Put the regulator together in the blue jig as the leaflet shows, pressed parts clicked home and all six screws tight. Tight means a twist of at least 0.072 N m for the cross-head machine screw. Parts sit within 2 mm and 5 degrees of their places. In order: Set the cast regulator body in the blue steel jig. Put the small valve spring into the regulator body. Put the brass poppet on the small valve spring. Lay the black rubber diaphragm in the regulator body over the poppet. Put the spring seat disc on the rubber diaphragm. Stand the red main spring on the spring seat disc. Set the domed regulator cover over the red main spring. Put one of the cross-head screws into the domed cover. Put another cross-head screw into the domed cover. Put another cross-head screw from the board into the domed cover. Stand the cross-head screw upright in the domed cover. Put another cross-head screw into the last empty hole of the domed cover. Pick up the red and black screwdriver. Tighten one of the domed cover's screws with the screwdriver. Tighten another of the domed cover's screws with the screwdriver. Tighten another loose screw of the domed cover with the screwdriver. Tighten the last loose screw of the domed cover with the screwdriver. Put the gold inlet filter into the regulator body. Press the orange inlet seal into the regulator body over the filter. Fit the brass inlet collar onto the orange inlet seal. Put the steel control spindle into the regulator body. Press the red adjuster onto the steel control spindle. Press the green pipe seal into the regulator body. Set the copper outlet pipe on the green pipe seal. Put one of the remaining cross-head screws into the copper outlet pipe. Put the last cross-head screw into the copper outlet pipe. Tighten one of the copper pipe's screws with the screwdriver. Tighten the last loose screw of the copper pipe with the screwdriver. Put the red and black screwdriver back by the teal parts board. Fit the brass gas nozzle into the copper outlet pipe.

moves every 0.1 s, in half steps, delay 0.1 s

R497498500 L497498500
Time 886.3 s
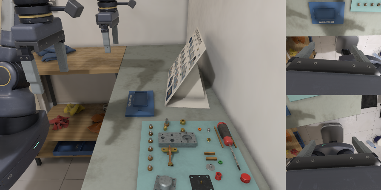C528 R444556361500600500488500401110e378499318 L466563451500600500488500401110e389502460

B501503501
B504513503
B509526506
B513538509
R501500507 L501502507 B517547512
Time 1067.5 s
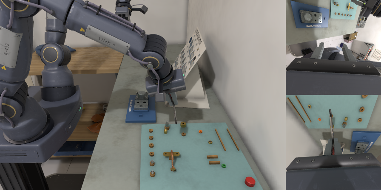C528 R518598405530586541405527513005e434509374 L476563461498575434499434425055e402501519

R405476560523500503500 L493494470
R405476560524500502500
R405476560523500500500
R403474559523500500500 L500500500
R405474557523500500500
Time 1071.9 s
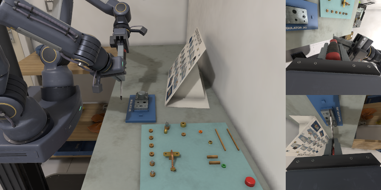C528 R475588432531567567405521522008e402501364 L475579440498572430499430428030e415503516

hold
hold
hold
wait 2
R493486487
R488472470499498501500
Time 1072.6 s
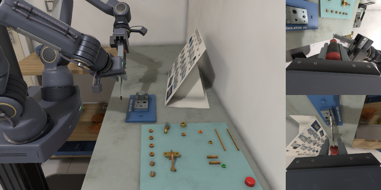C528 R475587432531567567405521522024e402501364 L475579440498572430499430428030e415503516

R483462443496492501500
R484462424491482503500 L500496500
R486478421480456506500 L507494507503492503500
R489498424466428508500 L517494517506482506500
R495512421458414505500 L527494527513458516500
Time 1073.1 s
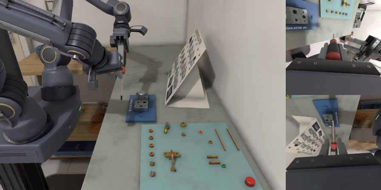C528 R472580416515574565402520500024e397501362 L476578440500572431502431428030e414502516

R501514409455410500500 L535496536520434526500
R502512405458412491500 L535494538522420531500
R506512401461412486500 L536494543524416533500
R512512398461412480500 L538494544525414534500
R516510400463412474500 L536496543525414534500
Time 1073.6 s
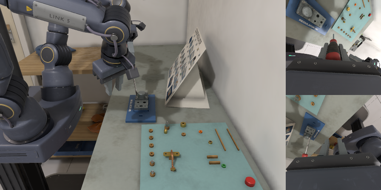C528 R472583395483592534428511432024e410502364 L484577449516584449554449433030e410501514

R519508403471414467500 L532496544527412536500
R518508410478418466500 L529498544527410536500
R513506434485438473500 L525500540525412534500
R512504458490458482500 L521504536527416533500
R506500480494480489500 L521512536524426530500
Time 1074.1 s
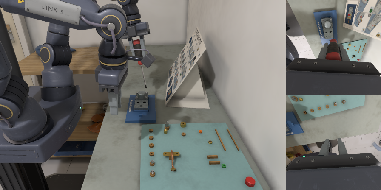C528 R477585372496600502490502401024e405502363 L493577460514598483598484488030e417501506

L521522536518438524500
L514532526511462514500
R499498501500500500500 L506536511
L500526503
hold
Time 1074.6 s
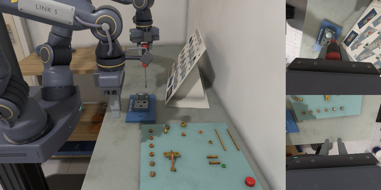C528 R478585369500600500499500400024e404501362 L497583467500600500595500530030e428503496

R497500503
hold
hold
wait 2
L496508501
L497518503
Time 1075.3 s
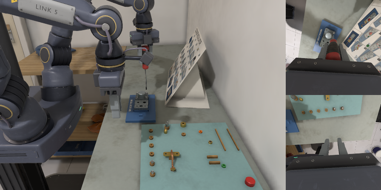C528 R478586369500600500499500400024e404501362 L497585467500600500595500530030e428503496

L497520503
L499516501
hold
hold
hold
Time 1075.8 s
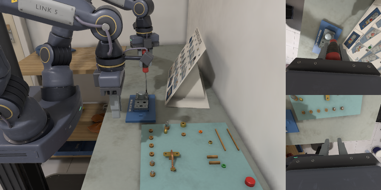C528 R478586369500600500499500400024e404501362 L497589467500600500595500530030e429504496

L497500503500548500500
L497500503500596500500
L497500503500622500500
L497500503500622500500
L497500503500624500500
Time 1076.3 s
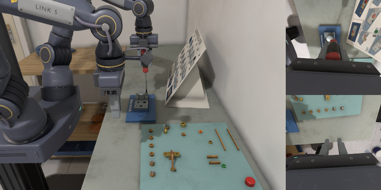C528 R478586369500600500499500400024e404501362 L497589467500600500597500477030e430505499

L497500503500622500500
L497500503500622500500
L500500503500622500500
L500500503501622501500
L500500503500624500500
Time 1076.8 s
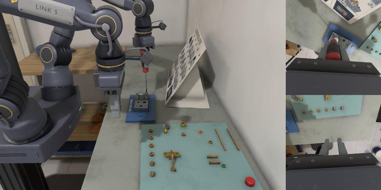C528 R478586369500600500499500400024e404501362 L497589467500600500526499403030e432506504

L500500503501622499500
L499500501501622499500
L500500500501624499500
L501500501500624500500
L501500501500622500500e517516523
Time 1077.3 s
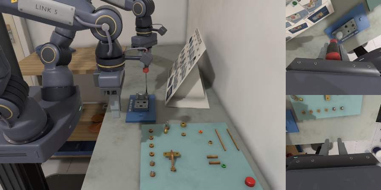C528 R478586369500600500499500400024e404501362 L498589468500600500426500433030e434509509

L500500500500624500500
L499500499499624499500
L499500499499620499500
L499500499500620500500
L499500499500624500500
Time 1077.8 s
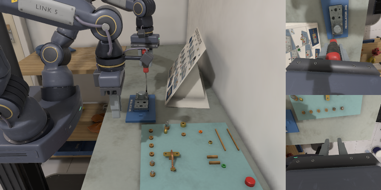C528 R478586369500600500499500400024e404501362 L498589467500600500410500544030e438513515

L499500499500622500500
L496500499499622499500
L496500499500622500500
L496500499500616500500
L499494499500574500500
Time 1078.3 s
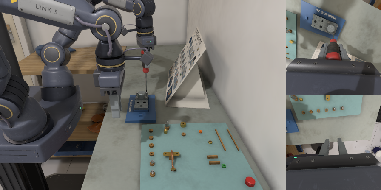C528 R478586369500600500499500400024e404501362 L498589467500600500487500599030e441516519

L499490501499522501500
L499490501499458499500e499498499
L499494501500408500500
L499496501500386500500
L499498501500380500500
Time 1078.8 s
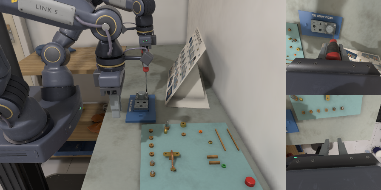C528 R478586369500600500499500400024e404501362 L498588467500600500477500597030e440515518

L499498501500380500500
L497498503500378500500
L497498503500380500500
L497498503500380500500
L497498503500380500500
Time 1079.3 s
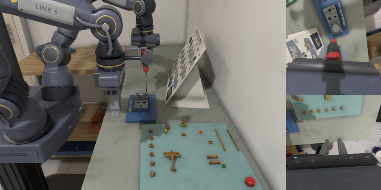C528 R478586369500600500499500400024e404501362 L498588467500600500407500538030e437512514

L496498501500380500500
L496498501500380500500
L496498501500380500500
L496498501500380500500
L497498500500378500500
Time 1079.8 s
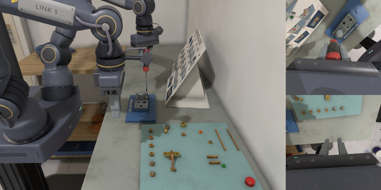C528 R478586369500600500499500400024e404501362 L498588468500600500422500438030e434509510

L497498500500380500500
L496498499500380500500
L496498499500378500500
L497498500500380500500
L499498499500378500500
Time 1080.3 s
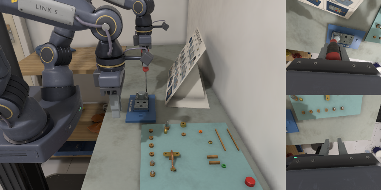C528 R478586369500600500499500400024e404501362 L497588467500600500528500404030e431506503

L499498499500378500500e494496486
L497498497499380499500
L497500500499388499500
L497504500500426500500
L499508501
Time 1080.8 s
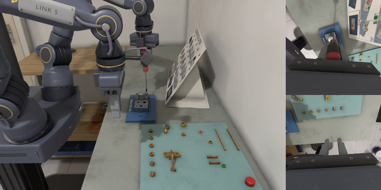C528 R478586369500600500499500400024e404501362 L497588467500600499597500475030e430505499

L499508501
L499502501500500500500
hold
hold
hold
L496500501500548500500
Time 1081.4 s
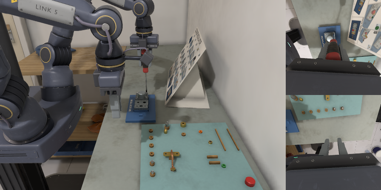C528 R478586369500600500499500400024e404501362 L497589467500600500598500480030e430505499

L496500501501594499500
L497500503500620500500
L497500503500618500500
L497500503500622500500
L497500503500620500500
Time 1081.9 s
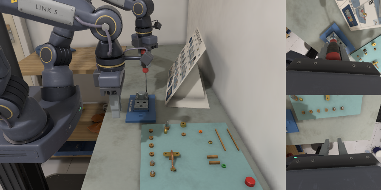C528 R478586369500600500499500400024e404501362 L497589467500600500558500419030e431506503

L500500503500620500500
L500500503500620500500
L500500503500622500500
L499500501500622500500
L500500500500620500500
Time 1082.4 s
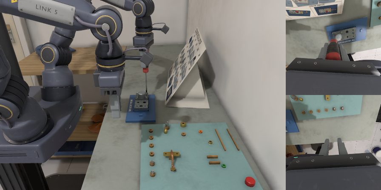C528 R478586369500600500499500400024e404501362 L497589468500600500447500415030e434508509

L500500500501620499500
L500500500500620500500e515516524
L500500500500624500500
L500500500500620500500
L499500499500620500500
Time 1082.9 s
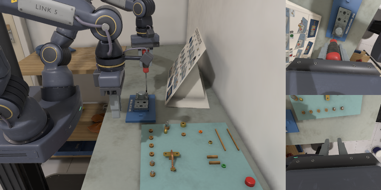C528 R478586369500600500499500400024e404501362 L498589468500600500400500495030e437511513

L499500499500622500500
L499500499500620500500
L499500499499622499500
L497500500500622500500
L497500500500622500500
